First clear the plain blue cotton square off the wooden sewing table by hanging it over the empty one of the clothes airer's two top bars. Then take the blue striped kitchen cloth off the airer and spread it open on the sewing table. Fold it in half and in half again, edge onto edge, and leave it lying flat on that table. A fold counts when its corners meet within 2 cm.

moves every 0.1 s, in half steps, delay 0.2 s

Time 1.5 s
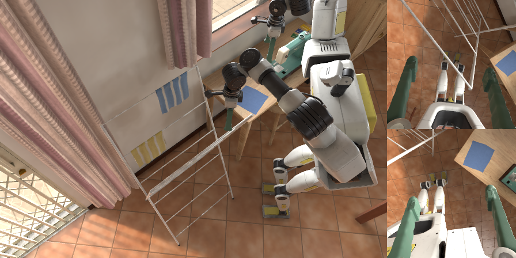C559 R582740506500600500511500599124e642670550 L529752420500600500511500599124e581675365

hold
R502508508500498500500 L495500490502500504500
R505518522502496501500e521504508 L485502474504498509500
R508534540502494501500e542504512 L471502449508498517500
R513548558503492502500e542512527 L461502426511498524500
R516558569505488503500 L455502410515496528500
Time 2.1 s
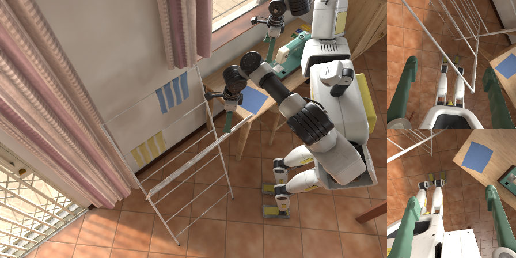C559 R583744511500600501508499600124e646671552 L526752414493600503510498599124e580675354

R516564576505488503500e532530546 L450504407518496532500
R514566580505488503500e537530540 L447504408518496532500
R515564578505488503500e532532539 L449502409515496533500e511556365
R517564579506488501500e534530533 L451502408515496533500e505578368
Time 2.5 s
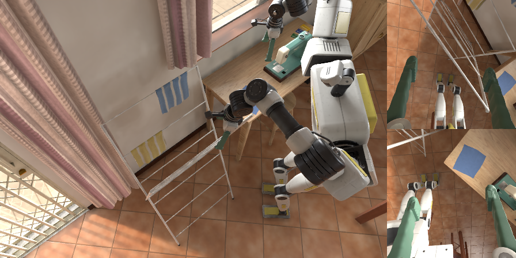C559 R586758527498600503499497600124e654677562 L515753395470594514509488599124e582680324

R517564579506488501500e534530528 L449502409516496534500e509590373
R517564579508488503500e535526524 L448502406516494534500e520594382
R516566581508488503500e533528526 L448500406516494534500e528598392
R516566581507488504500e532524520 L450500407515496533500e534606401
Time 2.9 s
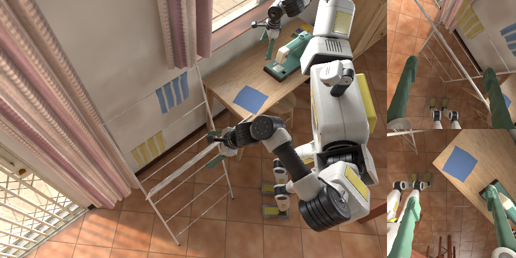C559 R590773544496600506490494599124e661685569 L504753374447582524510478597124e585699296

R516566583507488504500e529528521 L450502407515496533500e539616408
R514566582508488503500e528522515 L450500407516496534500
R514568580508488503500e521530520 L449502404516496534500
R514570575508486503500e517544530 L449500404515494536500
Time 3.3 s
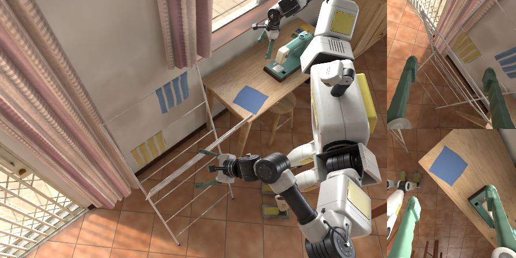C559 R593786559493599508482491598124e666690573 L494753356431566530513470595124e590717280

R512578571508486503500e513552536 L449500404518494535500
R509586565506488501493 L453502409518496532500
R503590556506488501500 L458500417514496530500
R499596547507486500479 L466500434511498524500
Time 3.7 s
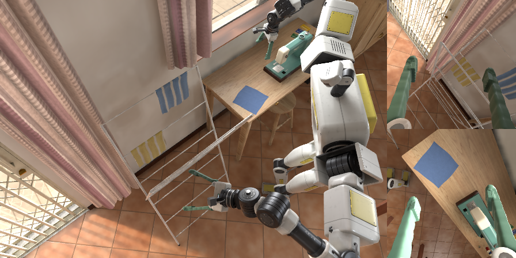C559 R596802575491599511471487595124e670700580 L483754335416542534518462591124e604737267

R497598536506486499500 L475500456507498516500
R493600526504486500478 L486500477504498509500
R491604518503486499500
R491606511503488499481 L500500500
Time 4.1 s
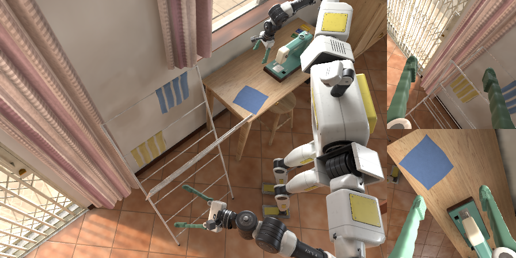C559 R595826584490599512460485590095e666716589 L476754322410527535522460589124e613747263

R488606504503488499500
R486604500503486499482
R486604500501486498500
R487604501502488497482
